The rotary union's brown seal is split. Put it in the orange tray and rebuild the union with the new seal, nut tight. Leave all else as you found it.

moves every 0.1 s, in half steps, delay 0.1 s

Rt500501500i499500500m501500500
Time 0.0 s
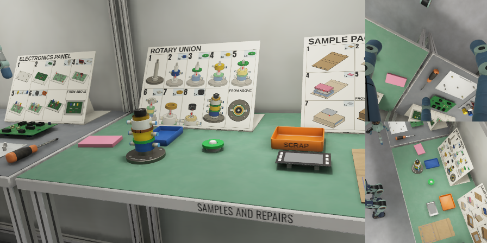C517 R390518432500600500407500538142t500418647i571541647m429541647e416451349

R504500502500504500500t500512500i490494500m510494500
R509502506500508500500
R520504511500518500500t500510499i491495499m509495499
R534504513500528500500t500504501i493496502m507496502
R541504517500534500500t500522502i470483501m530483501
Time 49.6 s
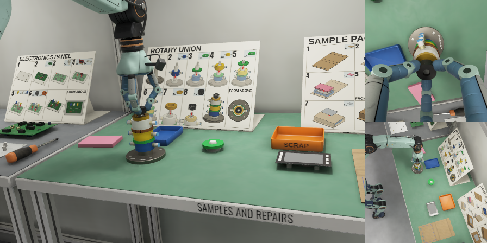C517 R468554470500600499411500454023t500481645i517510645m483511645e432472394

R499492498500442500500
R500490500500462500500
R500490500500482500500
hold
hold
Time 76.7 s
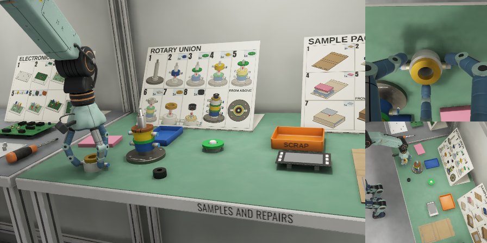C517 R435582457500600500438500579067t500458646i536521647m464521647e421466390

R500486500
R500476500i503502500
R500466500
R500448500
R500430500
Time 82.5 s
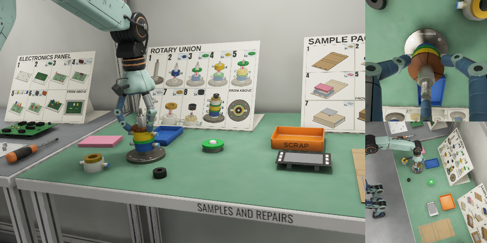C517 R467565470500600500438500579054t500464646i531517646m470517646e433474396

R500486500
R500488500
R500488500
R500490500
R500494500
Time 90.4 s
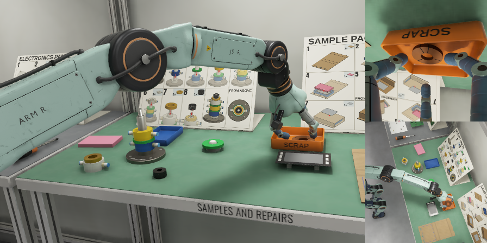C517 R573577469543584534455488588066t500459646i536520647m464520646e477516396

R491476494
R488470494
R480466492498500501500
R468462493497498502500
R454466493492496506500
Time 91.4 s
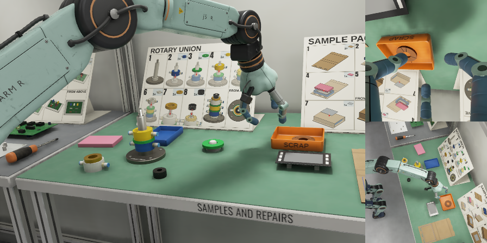C517 R550565467530592523450494586066t500458646i536521647m464520646e467498396

R408504515479488522500
R411510519479488522500
R415516518479488522500
R424522517483490521500
R435528516487492519500
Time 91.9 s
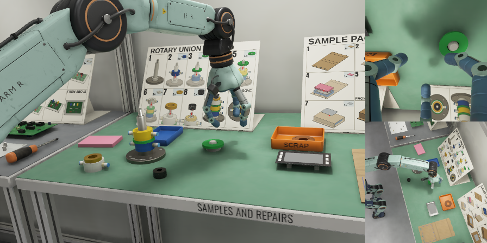C517 R526568471510599507441500581066t500458646i536521647m464520646e461499402

R446534513489494515500
R461534510492496510500
R476530504495498506500
R488522501
R496514501
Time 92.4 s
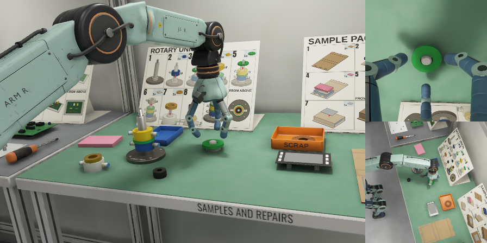C517 R514576474500600500438500579066t500458646i536521647m464520646e459504407

R500506500
hold
hold
hold
R500502500t500498500i502501500m498502500
R500504500
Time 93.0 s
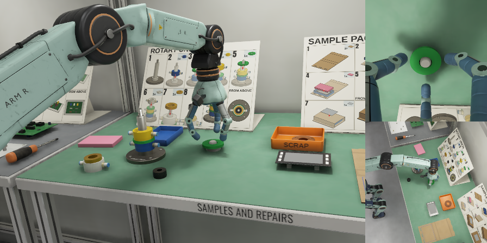C517 R514577474500600500438500579067t500458646i536521647m464520646e459504407

R500508500
R500514500
R500518500
R502518499
R502516499
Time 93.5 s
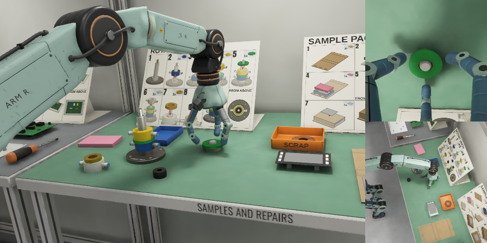C517 R514580474500600500438500579070t500457646i537521646m462522646e459505407

R500514500
R500510500
R500506500
hold
hold
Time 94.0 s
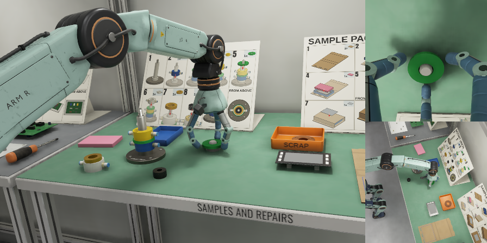C517 R514583473500600500438500579070t500457646i537521646m462522646e460506408

hold
Rt500504500i496498500m504498500
hold
Rt500504500i496498500m504497500
Rt500504500i496498500m504497500
Rt500504500i496497500m504497500
Rt500504500i496497500m504498500
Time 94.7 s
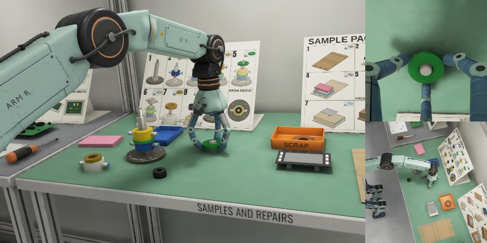C517 R514583474500600500438500579060t500462646i533519647m467519646e460506408

Rt500499500i500499500m504498500
Rt500503499i496498499
Rt500508498i489494497m509495497
Rt500514497i483491494m515491495
Rt500514496i483490494m516491494
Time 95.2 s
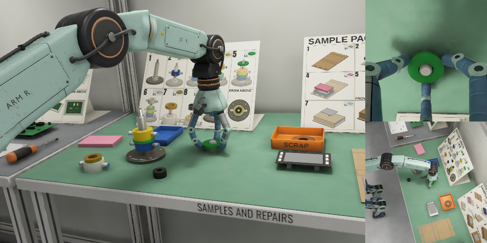C517 R514583474500600500438500579055t500463646i531518647m470517646e460506408

hold
hold
hold
R500498500t500512497
R499494498
R502488499
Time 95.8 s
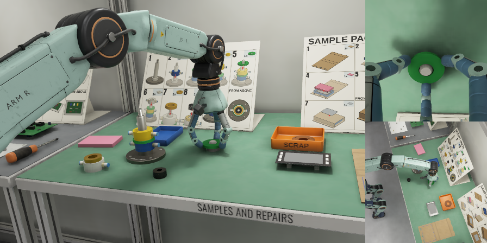C517 R514583474500600500438500579054t500464646i530518646m470517646e460506408

R503484500
R500480500
R496472501
R494454499
R492440499
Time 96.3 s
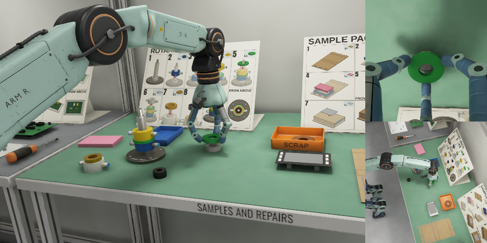C517 R514578473500600500438500579054t500464646i531518646m470517646e459504407

R484432494
R473430492
R459428494
R446428499
R437436500
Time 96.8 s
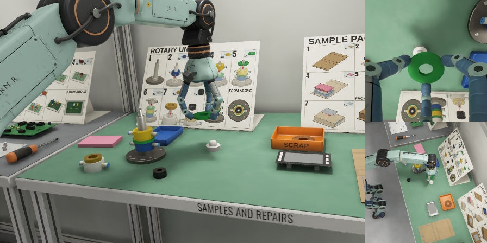C517 R508560472500600500438500579054t500464646i531518646m470517646e454494404

R430446498m514490495
R424462497
R421476494
R416486495
R413490497
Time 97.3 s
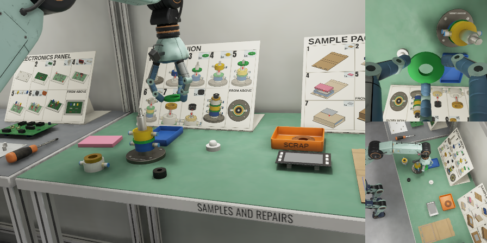C517 R489547472501600500438500579054t500464646i530518646m470517646e442480398

R420496497
R429504496
R451514495
R472522498t500513496i485489494m515491495
R487526499
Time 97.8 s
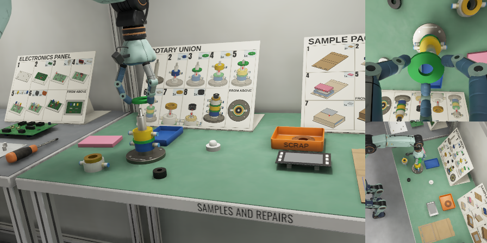C517 R469548470500600500438501579054t500464646i530518646m470517646e432471393

R494526499
R497524500
R500520500
R500516500
R502510499
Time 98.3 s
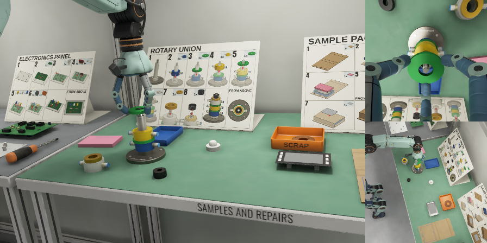C517 R467554470500600500438500579054t500464646i531517646m470517646e432471394

R502504499
hold
hold
R500502500
R500502503
R498504501
